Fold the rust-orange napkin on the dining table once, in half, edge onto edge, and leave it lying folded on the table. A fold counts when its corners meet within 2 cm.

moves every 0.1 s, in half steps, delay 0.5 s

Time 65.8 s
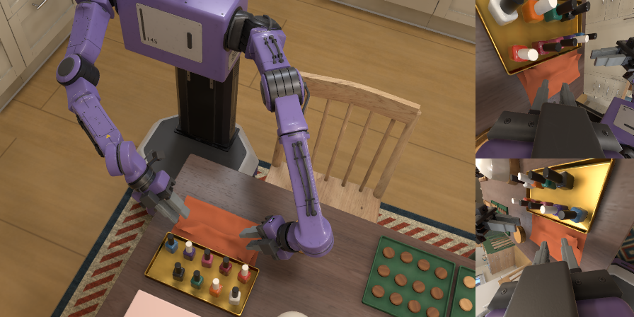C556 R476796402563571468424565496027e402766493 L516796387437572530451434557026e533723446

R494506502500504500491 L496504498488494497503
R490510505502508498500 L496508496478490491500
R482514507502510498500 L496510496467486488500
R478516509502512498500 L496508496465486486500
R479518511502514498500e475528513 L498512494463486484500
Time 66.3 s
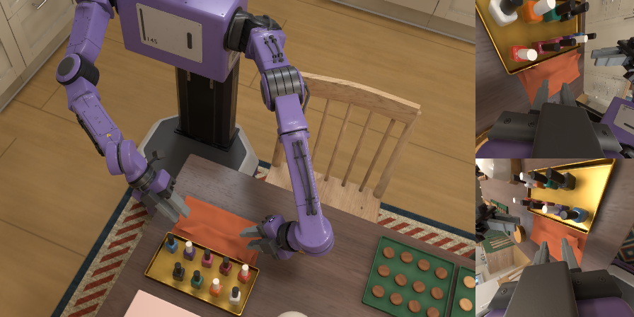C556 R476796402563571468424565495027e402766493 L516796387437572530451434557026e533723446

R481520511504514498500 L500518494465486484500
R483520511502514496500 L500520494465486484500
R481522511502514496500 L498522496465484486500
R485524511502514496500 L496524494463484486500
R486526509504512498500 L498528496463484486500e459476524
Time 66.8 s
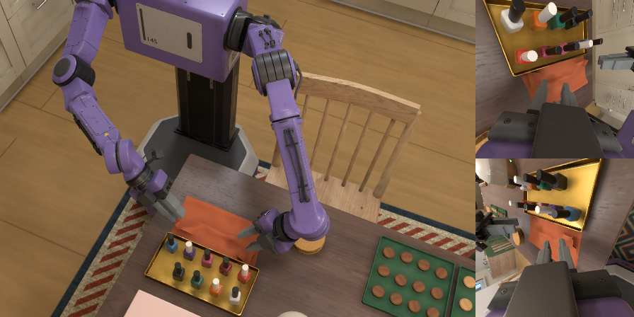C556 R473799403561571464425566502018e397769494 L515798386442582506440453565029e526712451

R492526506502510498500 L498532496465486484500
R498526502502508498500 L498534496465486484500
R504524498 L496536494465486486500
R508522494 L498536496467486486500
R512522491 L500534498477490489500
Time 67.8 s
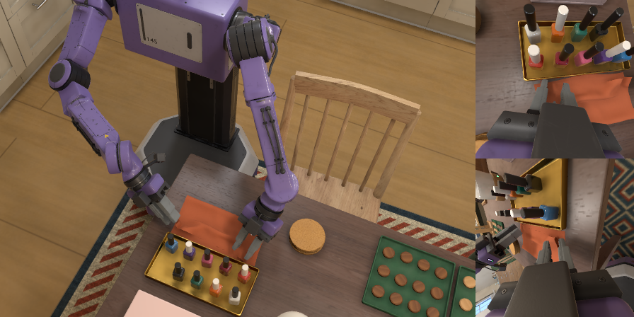C556 R470808405558570458428568513018e394777498 L514810384463582457422498563029e513702459

L500508500
hold
hold
hold
hold
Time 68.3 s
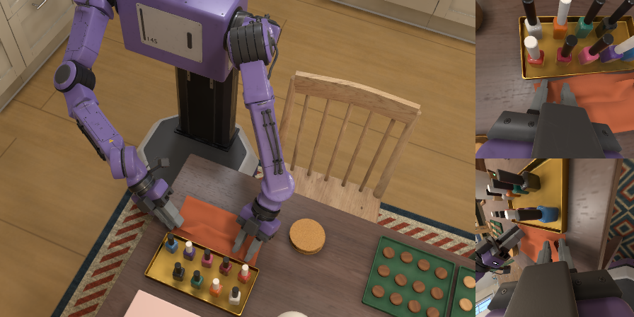C556 R472811403558569458428568513018e396778498 L514813384465582454421501562029e514703457

hold
R502502498
hold
hold
hold
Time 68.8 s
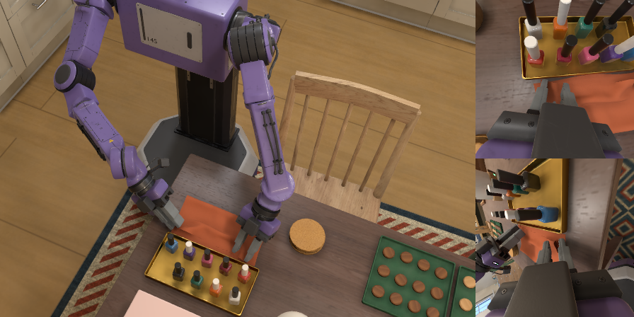C556 R472811403558569458428568513018e396778498 L514813384465582454421501562029e514703457

R500502498500500500492 L500506500502500500496
R502502496500500500482 L500506500502500500490
L500506500502500500490
R504502498
R502502498
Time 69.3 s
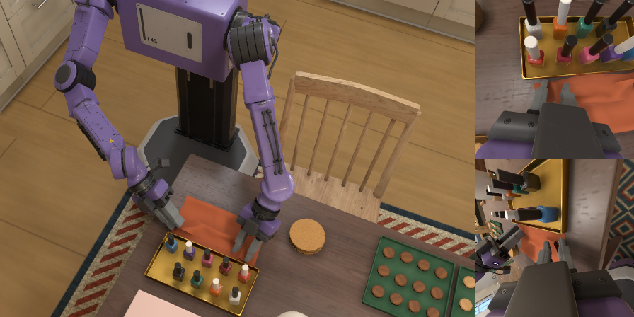C556 R472811403558569458428568513018e397778498 L514813384465582454421501562029e514703457

L498506500500500500494
hold
L498506502502500500495
hold
R496500498 L500504500
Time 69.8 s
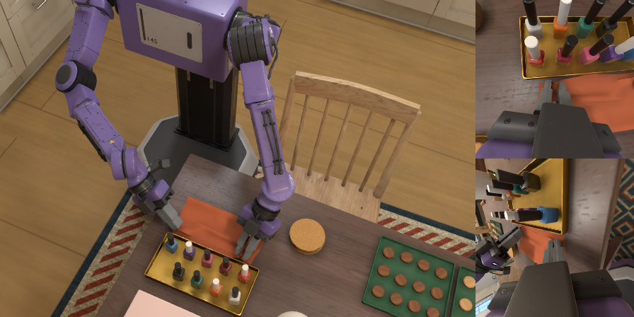C556 R473811403558569458428568513001e397778498 L514813384465582454421500561015e514703458

R494500496 L500498500
R490498495 L502492500
R490498493 L502488500
R490498495 L502486500
R494500496 L502488500
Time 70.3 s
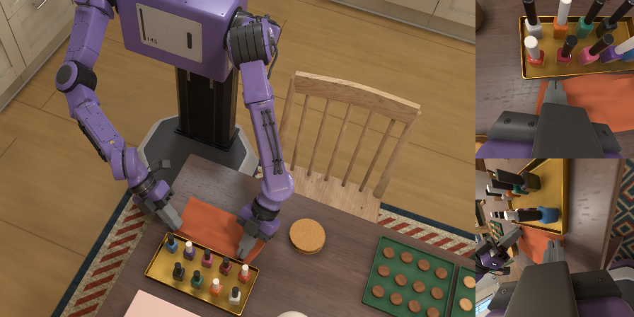C556 R473811403558569458428568513001e397778497 L514813384465582454421500561002e514703458

hold
hold
hold
hold
hold
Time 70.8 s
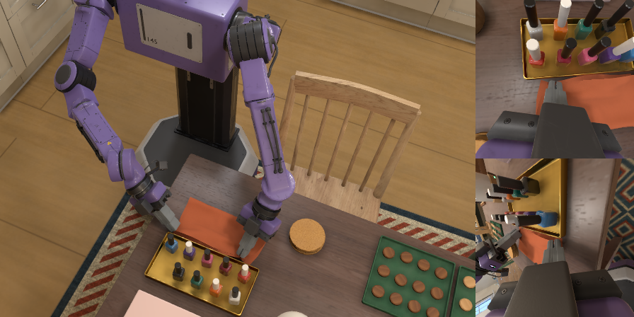C556 R471811401558569458428568513001e397777497 L514811384465582455421500562002e513702459

R500498502
hold
hold
hold
R504504498 L500506500
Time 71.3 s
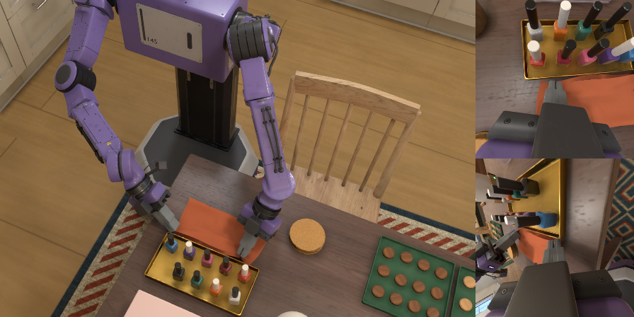C556 R471811401558569458428568513001e397777497 L514811384465582455421500562002e513701459

R510508495 L498512500
R512514495 L498514500
R510516495 L498512500
R504514498 L500508500
L502504500498502500508
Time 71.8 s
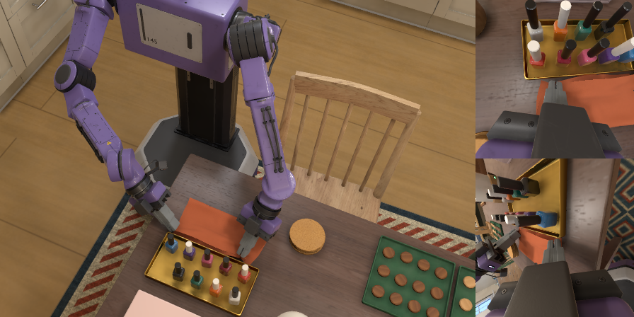C556 R471811401558569458428568513001e397777497 L514811384465582455421500561002e514702459

L508504498
L512502495500500500510e500506496
L514502493
L514502493500500500510
L514502491500500500500
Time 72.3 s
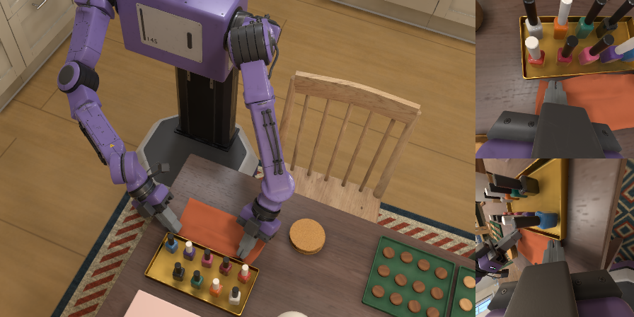C556 R472813401559569458428569512001e399777497 L514813384465582455421500562010e514703457

L514502493
L512502493
L512502493
hold
L508500496
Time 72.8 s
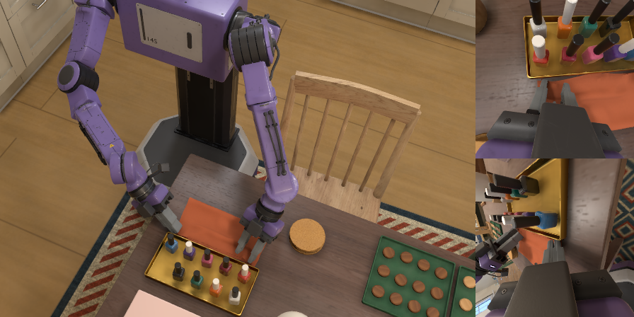C556 R472813401559569458428569512001e399777497 L517813383465582455421500562030e515704457

L504494496
L502484498
L502464502
L504452508
L506460508
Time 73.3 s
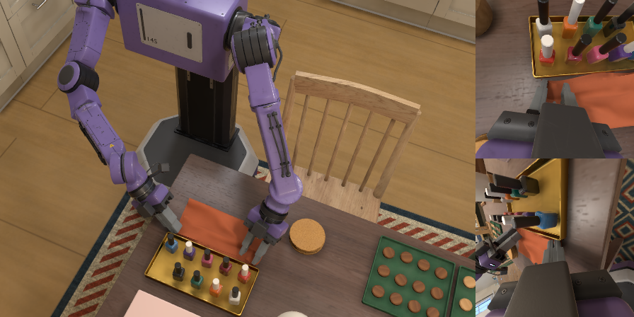C556 R472813401559569458428569512001e399777497 L519813382465582455421500562030e516704456

L502478506
hold
hold
hold
hold
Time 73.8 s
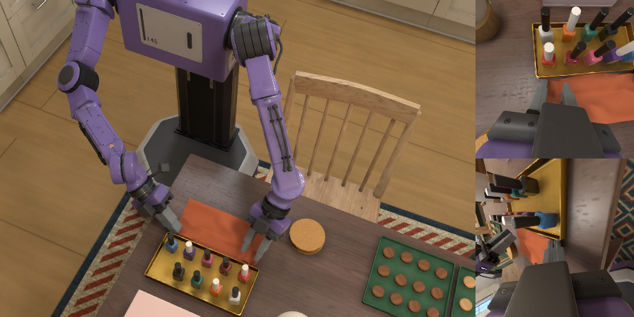C556 R472813401559569458428569512001e399777497 L520806383465582454421500562030e516700460

hold
L500502498
hold
hold
R498502502 L502500498
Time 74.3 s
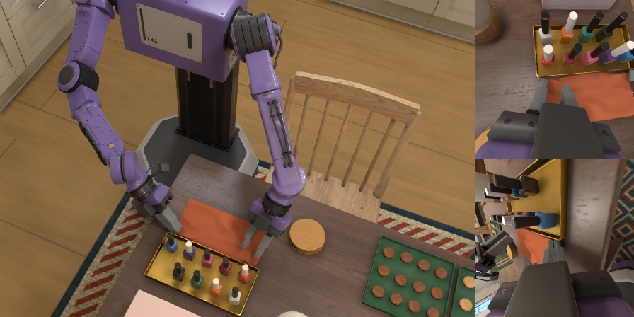C556 R472813401559569458428569513001e399777497 L520805383465582455421500562030e516699460

R496498502 L504498500
R494498502 L506494500
R494496502 L508492504500500500504
R496494500 L510488503
R500492500500500502512 L514488505e498494504
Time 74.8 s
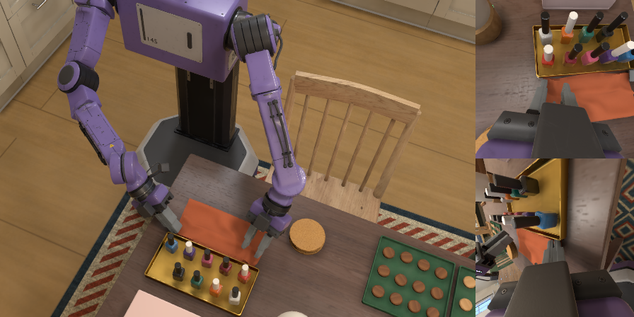C556 R472813401559569458428569513001e399777497 L520805383465582455421500562030e516699460

R500494500 L516484505
R496496504 L518484507500500500504
R486496509 L518482507
R477496513500500500503 L520482507500500500503
R473492515 L520480507
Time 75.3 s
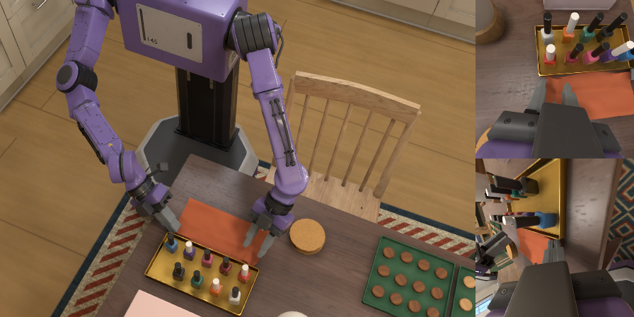C556 R471812401558570458428568513010e398777497 L522804383465582455421500562034e516698461

R473486519500500498514e469512514 L520480507
R479468523 L520480507
R483452527500500500515 L518482507500500500504
R494438530 L516482505
R500440530 L516486505
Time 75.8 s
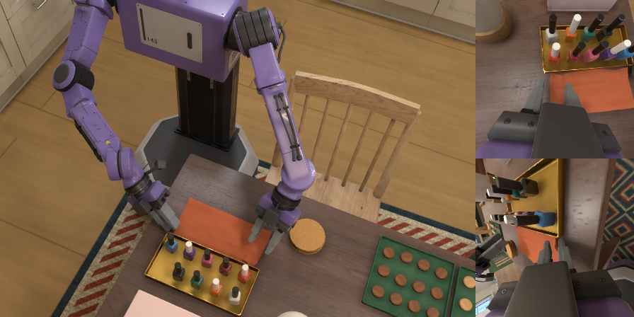C556 R468811403558570458428568513016e394777498 L526800385464582455421500562041e517696463

R503458520 L512490503
R505478510
hold
hold
hold
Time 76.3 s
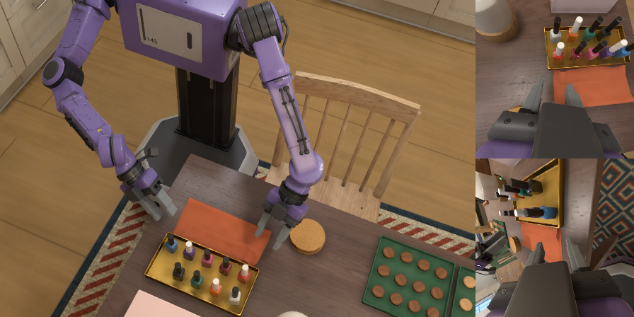C556 R465801408558570457428568513045e387776500 L530796386464582455421500562045e519694465

hold
hold
hold
L498498502
hold
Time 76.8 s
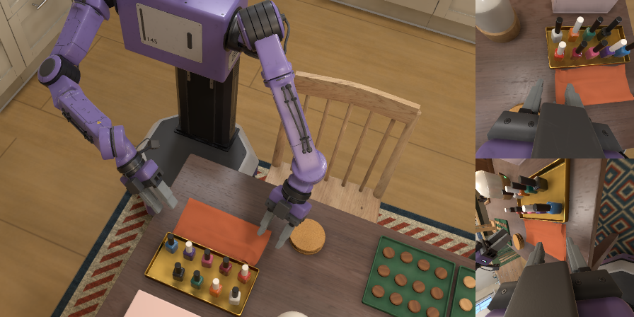C556 R466799409558570458428568513045e386775500 L530795386464582455421500562045e519694465

hold
hold
hold
R494472508 L503472510
R487446521500500500538 L507446524500500500538e486472537
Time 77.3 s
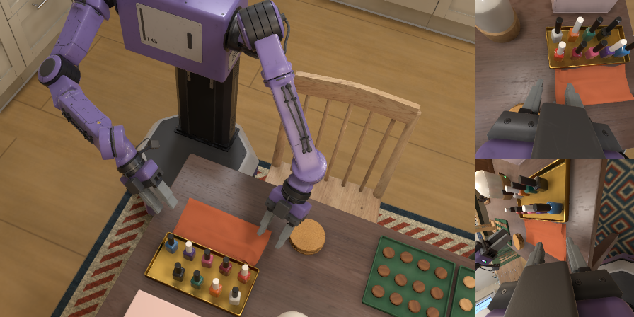C556 R466799409558570458428568513045e386775500 L530795386464582455421500562045e519694465

R474424543 L513426549
R461424566500500500540 L518424573500500500540
R450434583e428494540 L523436593
R447450591 L525450601e488456581
R454468580 L523468591e479472561
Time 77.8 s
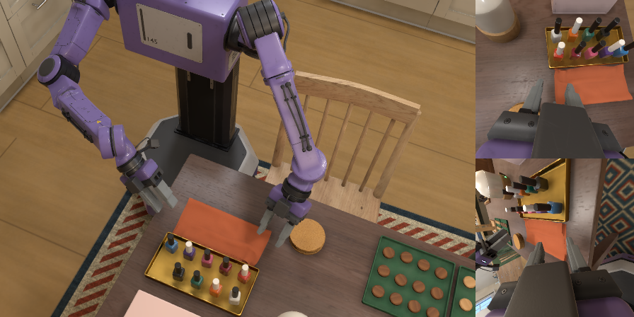C556 R465795410558570458428568513054e384773500 L531792388464582455421500562054e518692468

R463480562 L518480571e470486540
R478492537 L510492542e475496519
hold
hold
hold
